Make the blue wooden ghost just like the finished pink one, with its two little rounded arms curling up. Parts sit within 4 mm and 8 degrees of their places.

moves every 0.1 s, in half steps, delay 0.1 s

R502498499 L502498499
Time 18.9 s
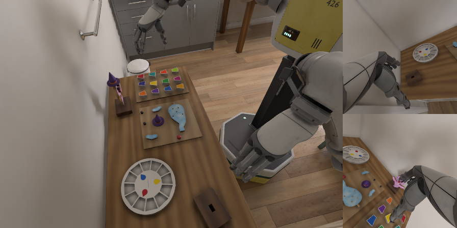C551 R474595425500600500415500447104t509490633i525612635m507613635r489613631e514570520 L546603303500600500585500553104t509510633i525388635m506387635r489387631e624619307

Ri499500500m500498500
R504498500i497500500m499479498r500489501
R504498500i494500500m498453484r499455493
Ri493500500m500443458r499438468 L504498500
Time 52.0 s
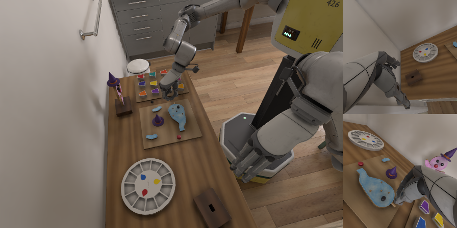C551 R489655407505599489411499455000t519546622i520556623m507549568r489547560e518602512 L546603303500600500585500553104t509510633i525388635m506387635r489387631e624619307

R477490513490522495500t501514494
R483492511492518497500t501514494
R489494506495512498500t501514494
R495496504497508499500t501514494
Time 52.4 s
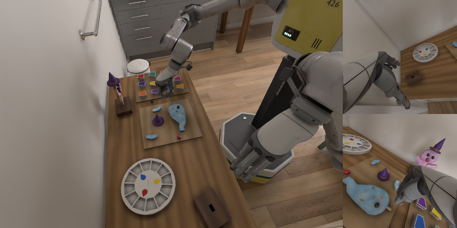C551 R484653409506598481405500469000t519546622i520556623m507549568r489547560e519602514 L546603303500600500585500553104t509510633i525388635m506387635r489387631e624619307

Rt501514494
Rt501514494
Rt501514494
Rt501514494
Rt501514494
Rt501513494i502488493
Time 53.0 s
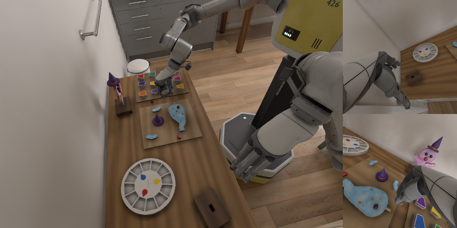C551 R484653410506598480404501472000t519546622i520556623m507549568r489547560e520602514 L546603303500600500585500553104t509510633i525388635m506387635r489387631e624619307

Rt500507500i500497502m500500501
Rt495485512i495520513m500499504r500499502
Rt492466515i495542513m500498508r500497506
Rt491450508i497548505m499499509r500497507
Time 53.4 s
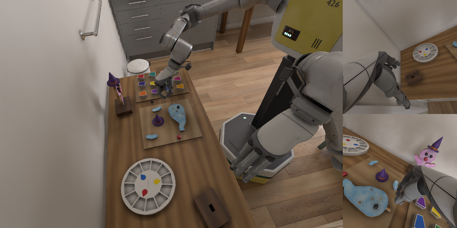C551 R484653410506598481404501471003t517539631i518569634m507548571r489546562e520602514 L546603303500600500585500553104t509510633i525388635m506387635r489387631e624619307

Rt494463500m499500508r500499506
Rt497478496i499515496r500499505
Rt499490497m500500502
Ri500503499r500500502
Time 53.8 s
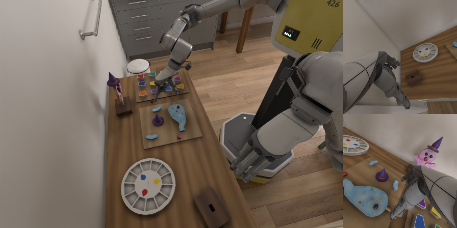C551 R484653410506598481404501471069t509493634i516609635m506547580r489543570e520602514 L546603303500600500585500553104t509510633i525388635m506387635r489387631e624619307

R500498500t500502500i500499500
R498498501498502501500t501507501i500495501
R493498505496506501500t502510501i500493500e506512500
R488500509494510500500t502510500i500494499
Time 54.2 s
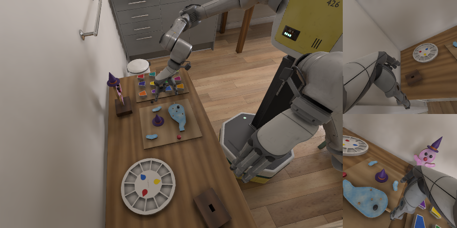C551 R483653410506598480404500472062t510496634i516603637m507547580r489544571e520602514 L546603303500600500585500553104t509510633i525388635m506387635r489387631e624619307

R485500510489514500500t502510500
R481498512487518501500t502510500i500495499
R478498515487522501500t502510500i500493500
R475498514485522501500t502510500i500490500
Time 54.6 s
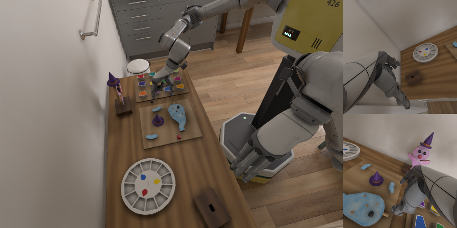C551 R479653412504596472401499483046t512509634i516596635m507547580r489544571e522605516 L546603303500600500585500553104t509510633i525388635m506387635r489387631e624619307

R475498514485522501500t502510500i500489500
R475498514485522501500t502509500i500489500
R477500513485522501500t501508500i500490500
R477500513485522501500t501507500i500490500
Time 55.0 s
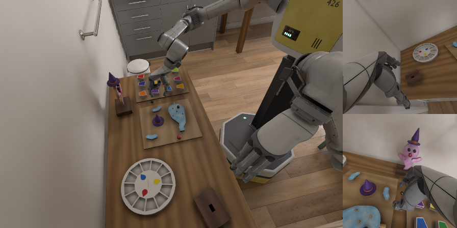C551 R473653414498592462400498500027t514522634i516582636m507547580r489544571e524607518 L546603303500600500585500553104t509510633i525388635m506387635r489387631e624619307

R475498512487522501500t501507500i500490500
R476498511487522501500t501507500i500494500
R480500510485522501500t501502500i500495500
R482508509485522501500i500499500
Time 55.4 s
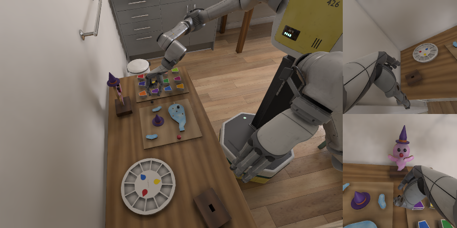C551 R467653416492588453401499516013t515530634i517572636m507547580r489544571e527610519 L546603303500600500585500553104t509510633i525388635m506387635r489387631e624619307

R486516509488522502500t500505499i500492498m500500499r500500499
R489520506489520504500t500501500i499499499m500500501r500499500
R495520504491516504500t500502499i500497499m500500501r500499500
R499518503494512502500t500507498i501493498m500500498r500500498
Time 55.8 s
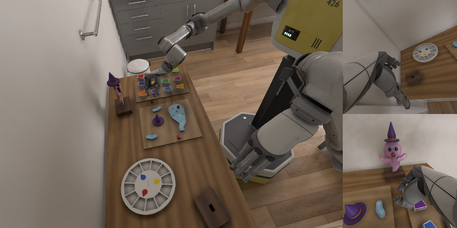C551 R464657417483583447405500530009t516532634i517567635m507547580r489543571e530615518 L546603303500600500585500553104t509510633i525388635m506387635r489387631e624619307

R500512500496508501500t501513497i502487497m500500496r500500497
Rt501511497i502490497r500500497
Rt499493502i499510502m500500502r500500502
hold
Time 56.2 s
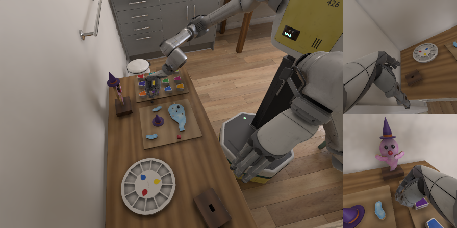C551 R463659417480582446406500535000t517542631i519557632m507547577r489543568e532619517 L546603303500600500585500553104t509510633i525388635m506387635r489387631e624619307

Ri498510503
Ri499503501m500500501
hold
R502500499
R500504500
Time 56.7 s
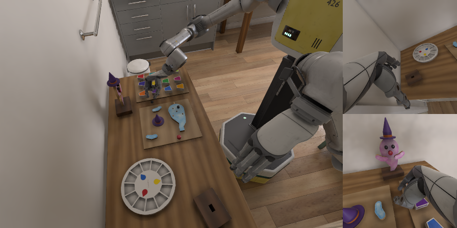C551 R463659417480582446406500534010t516532634i517569635m507547580r489543571e532619517 L546603303500600500585500553104t509510633i525388635m506387635r489387631e624619307

R500508500
R502510499e506512493
R504510499
R504508499
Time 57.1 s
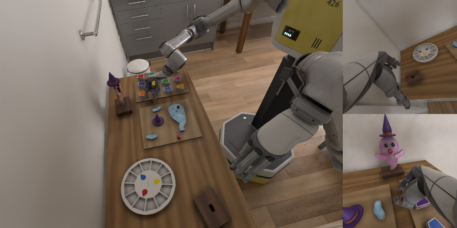C551 R463661417480582446406500534010t515532634i517569635m507547580r489543571e532620517 L546603303500600500585500553104t509510633i525388635m506387635r489387631e624619307

R502508499
R502508499
R503508501
R503508501
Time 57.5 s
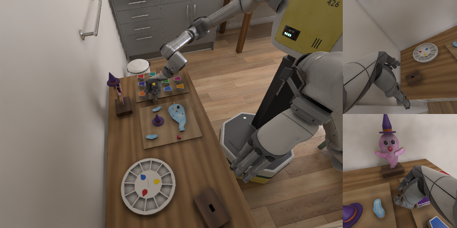C551 R463663417480582446406500534010t515532634i517569635m507547580r489543571e533621516 L546603303500600500585500553104t509510633i525388635m506387635r489387631e624619307

R502510499
R502510499
R500510500
R500508500
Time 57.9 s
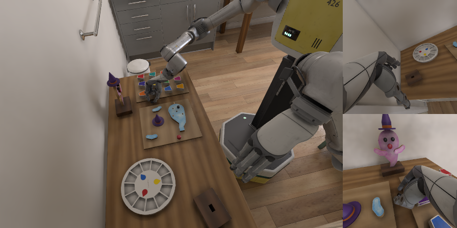C551 R463666417480582446406500534010t515532634i517569635m507547580r489543571e534622516 L546603303500600500585500553104t509510633i525388635m506387635r489387631e624619307

R503506501
R503498501
Rr500500501
R502498499
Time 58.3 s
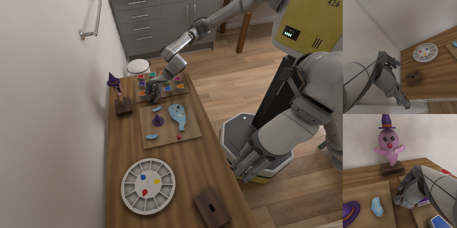C551 R463666417480582447406499534010t515532634i517569635m507547580r489543571e534622516 L546603303500600500585500553104t509510633i525388635m506387635r489387631e624619307

hold
hold
Rr500501500
R503498497503500501500e485486495
R503498497509502501500e462458491
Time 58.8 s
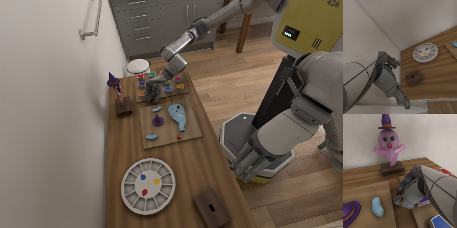C551 R463666417480582447406500534010t515532634i517569635m507547580r489544571e534622516 L546603303500600500585500553104t509510633i525388635m506387635r489387631e624619307

R501498497513504501500e452446486
R502496499515504501500e457452482
R504496499515504501500r500499500e464464479
R504496499515504501500e467470476
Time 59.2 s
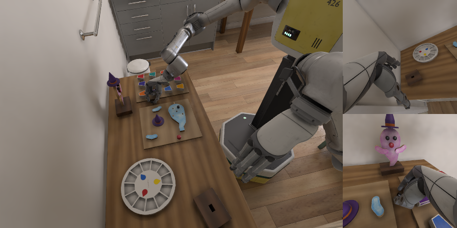C551 R463667417478587455407495536010t515532634i517569635m507547580r489544571e526613514 L546603303500600500585500553104t509510633i525388635m506387635r489387631e624619307

R503498497513502501500
R501498497509502501500e485488482
R502500499
R502502499
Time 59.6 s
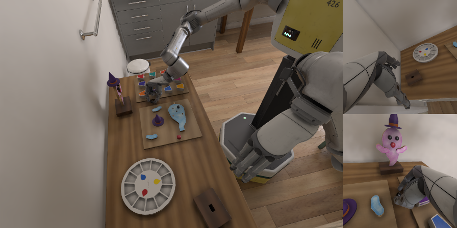C551 R463667417476589462408492538010t515532634i517569635m507547580r489543571e521608510 L546603303500600500585500553104t509510633i525388635m506387635r489387631e624619307

R504504499e495496493
R502504499
R502502499
R503504501
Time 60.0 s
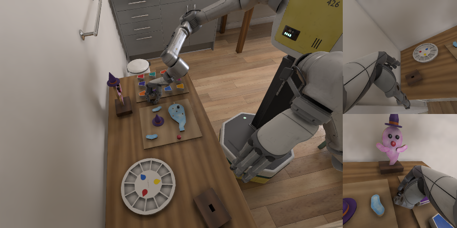C551 R463668417476590462408492538010t515532634i517569635m507547580r489543571e520607509 L546603303500600500585500553104t509510633i525388635m506387635r489387631e624619307

R503498501
Rt500499501
hold
R502498499
hold
Rt500499500
R502498499501498497500
R500500500502498493500
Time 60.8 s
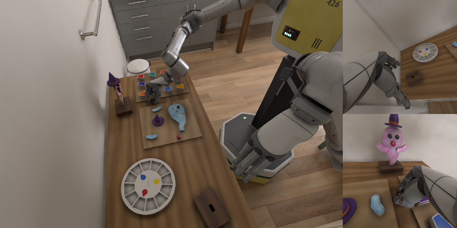C551 R463668417476590462408492538010t515532634i517569635m507547580r489543571e520607509 L546603303500600500585500553104t509510633i525388635m506387635r489387631e624619307

R499500503500496489500
R500500504499494487500
R500500504499494487500t500498500
R499500503500496489500
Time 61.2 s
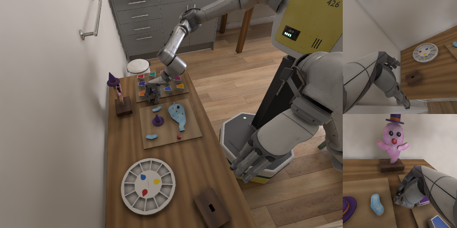C551 R463668417484591462406498535010t516532634i517569635m507547580r489543571e520605510 L546603303500600500585500553104t509510633i525388635m506387635r489387631e624619307

R499500503500496489500
hold
R502500499t500501500
R502498499
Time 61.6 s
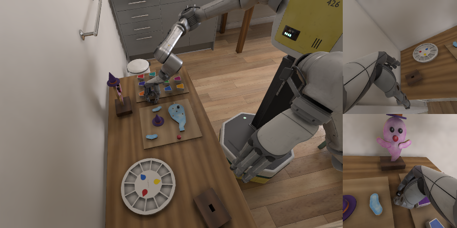C551 R463668417491592462406505533011t515531634i517569635m507547580r489543571e519604510 L546603303500600500585500553104t509510633i525388635m506387635r489387631e624619307

hold
hold
Ri499501500
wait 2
R503498501501502504500
R504498500502502506500i500501501
R504500499503502507500
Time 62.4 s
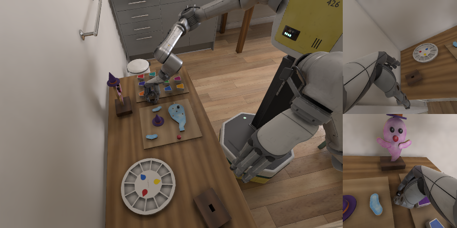C551 R463668417491592462406504533010t515532634i516570635m507547580r489543571e519604510 L546603303500600500585500553104t509510633i525388635m506387635r489387631e624619307

R504500499502502506500
hold
hold
hold
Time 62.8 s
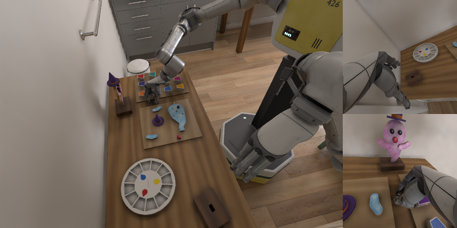C551 R463668417487592464406500534010t516532634i516570636m507547580r489543571e519604509 L546603303500600500585500553104t509510633i525388635m506387635r489387631e624619307

Rt500503500i500494499
Rt501504500i501493499
Ri501493500
Rt501504500i501496500
Rt500504500i500495500
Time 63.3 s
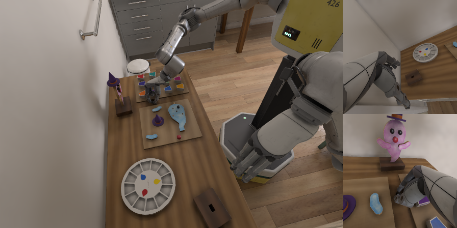C551 R463668417487592464406500534004t516535634i517563636m507547580r489543571e519604509 L546603303500600500585500553104t509510633i525388635m506387635r489387631e624619307

Rt500501500i500499500
Rt500504498i500495498m500500499r500501499
Rt500505498i501495498m500500497r500500497
Rt501507498i501494498m500500496r500500497
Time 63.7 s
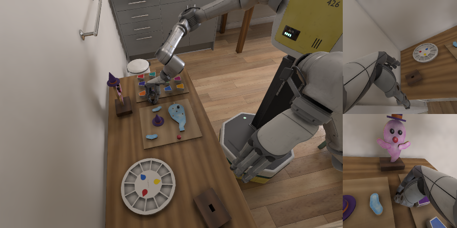C551 R463668417487592464406500534003t516535634i517561635m507547580r489544571e519604509 L546603303500600500585500553104t509510633i525388635m506387635r489387631e624619307

Rt501507499i501495499r500500497
Rm500500497r500500497
Rm500500497r500501497
hold
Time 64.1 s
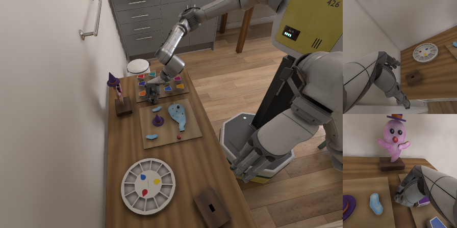C551 R463668417487592464406500534002t516536634i518561636m507547575r489544566e519604509 L546603303500600500585500553104t509510633i525388635m506387635r489387631e624619307

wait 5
R502498499
hold
R502496499t500505499i500495499m500500499
R502492499t500505499
